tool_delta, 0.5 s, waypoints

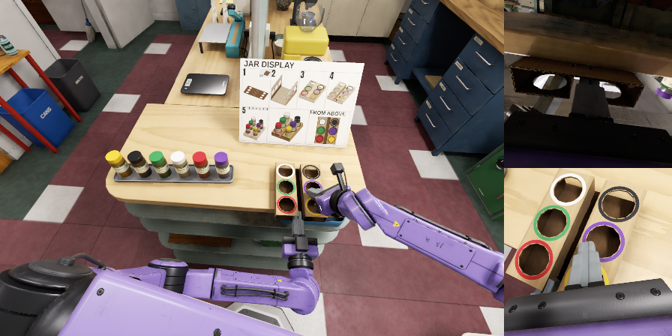R 190 606 348, -31 73 61, 89 -1 46, 0. L 140 642 287, 5 -1 100, -100 -1 5, 1. Base. Camera 660, 0 81 59, 100 0 0

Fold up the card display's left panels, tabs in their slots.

R523482521500498501501 L503530519500501499499 B500500500
